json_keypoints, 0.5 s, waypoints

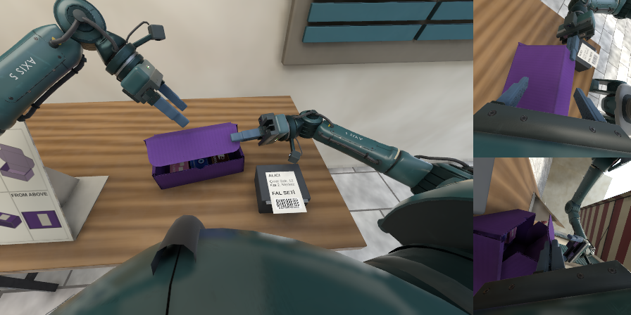R 424 -98 931, -2 100 0, -53 -1 85, 2. L 480 19 991, -16 -57 -80, -98 -2 21, 90. Base. Head -14 49. Camera 106 -20 1230, 64 -16 -75, -25 -97 0
{"right": {"points": [426.0, -217.5, 931.4, 429.6, -97.4, 922.1, 417.9, -97.6, 940.8]}, "left": {"points": [499.0, 88.2, 1087.2, 426.0, 18.0, 1002.6, 533.6, 20.6, 979.2]}, "base": [0.0, 0.0, 0.000], "head": [-0.251, 0.851]}

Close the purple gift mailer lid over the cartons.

{"right": {"points": [435.6, -217.8, 922.2, 441.3, -97.7, 916.0, 425.1, -98.0, 927.8]}, "left": {"points": [498.5, 88.6, 1088.0, 425.5, 18.5, 1003.1, 533.3, 20.5, 980.3]}, "base": [-0.1, 0.2, 0.000]}
